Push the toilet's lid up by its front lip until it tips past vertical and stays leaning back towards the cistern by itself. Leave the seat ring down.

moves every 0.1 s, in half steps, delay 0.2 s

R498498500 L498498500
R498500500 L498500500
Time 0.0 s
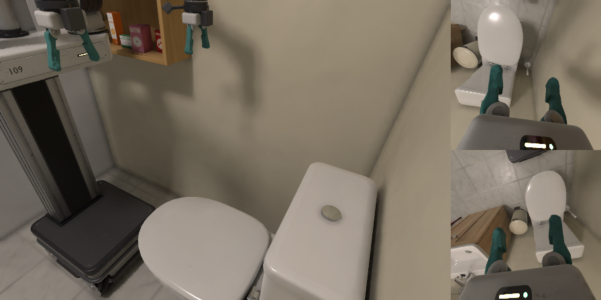C535 R423543385500600499550501587072e357452404 L481548447499600501550500586072e417459472

R498506500e502508500 L498506500e502510500
R498516500e500518500 L498516500e500518500
R498526502e500528500 L498526500e500528500
R498534500e500536500 L498534500e500536500
R498542500e500544500 L498542500e500544500
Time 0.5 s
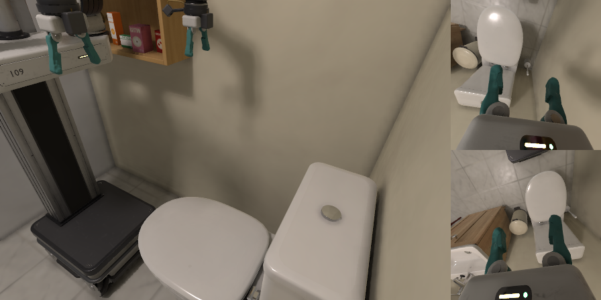C535 R424546385500600499550501587072e358453404 L481551447499600501550500586072e417460472

R496550500e502550500 L496550500e502550498
R498556500e506550498 L498556500e504552498
R498556500e506550498 L498554500e504550498
R498550500e502548500 L498548500e502548500
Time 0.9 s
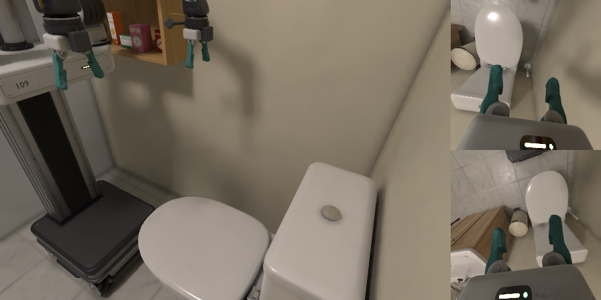C535 R423556385500600499550501587072e358464403 L481561447499600501550500586072e417471472

R498544502e500546500 L498544500e500546500
R496544502e500546500 L496544502e500546500
R496546500e502548500 L496546502e500548500
R498548500e502548500 L498546500e500550500
